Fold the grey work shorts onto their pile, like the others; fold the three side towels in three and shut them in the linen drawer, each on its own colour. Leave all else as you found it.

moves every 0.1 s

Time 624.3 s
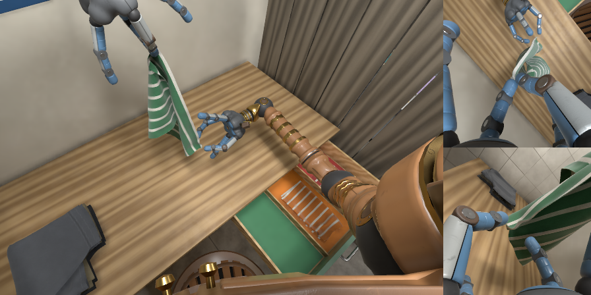C557 R484673365415511448448500585047t500467679i646500658m500533678r354500657e592656308 L460576367523596518563499422000t500510681i616500677m504491681r385500677e362551304 E485557

R487501489
R493500493
hold
hold
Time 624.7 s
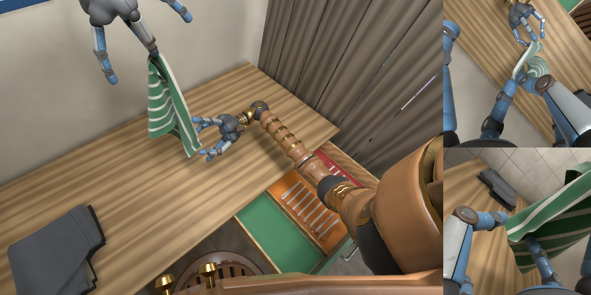C557 R481674362415511448448500585047t500467679i646500658m500533678r354500657e590658306 L460576367523596518563499422000t500510681i616500677m504491681r385500677e363551304 E485557

hold
R500499499
hold
hold
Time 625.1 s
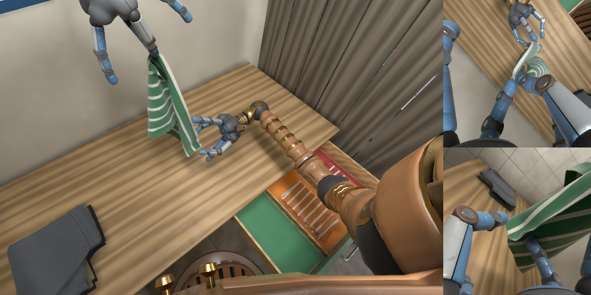C557 R481674362415511448448500585047t500467679i646500658m500533678r354500657e590658306 L460576367523596518563499422000t500510681i616500677m504491681r385500677e362551304 E485557

hold
hold
hold
hold
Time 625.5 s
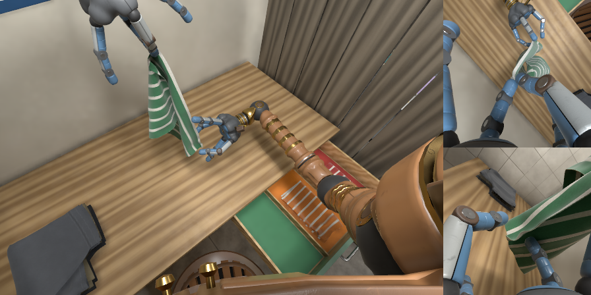C557 R481674362415511448448500585047t500467679i646500658m500533678r354500657e590658306 L460576367523596518563499422000t500510681i616500677m504491681r385500677e363551304 E485557

hold
hold
hold
hold
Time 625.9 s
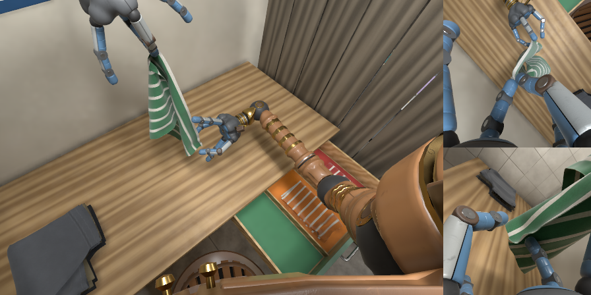C557 R481674362415511448448500585047t500467679i646500658m500533678r354500657e590658306 L460576367523596518563499422000t500510681i616500677m504491681r385500677e363551304 E485557

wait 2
Rm500501500
Rt500504500m500496500
hold
Rt500504500
Rt500504500m500496500
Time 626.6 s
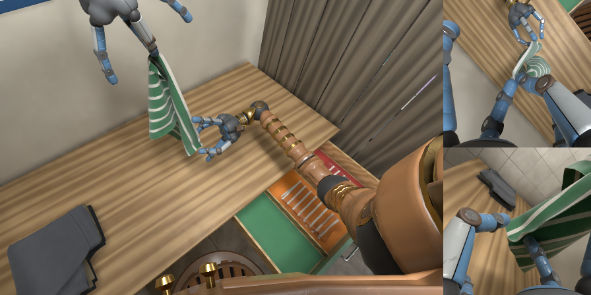C557 R481674362415511448448500585038t500471679i646500658m500530678r354500657e590658306 L460576367523596518563499422000t500510681i616500677m504491681r385500677e363551304 E485557

Rt500504500m500496500
Rt500504500m500496500
Rt500504500m500496500
Rt500504500m500496500
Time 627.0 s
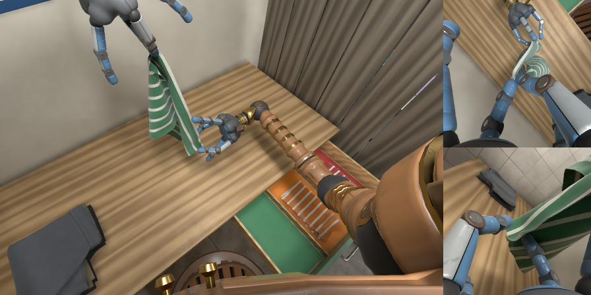C557 R481674362415511448448500585028t500477679i646500658m500525679r354500657e590658306 L460576367523596518563499422000t500510681i616500677m504491681r385500677e363551304 E485557

Rt500504500m500496500
Rt500504500m500495500
Rt500504500m500495500
Rt500504500m500495500
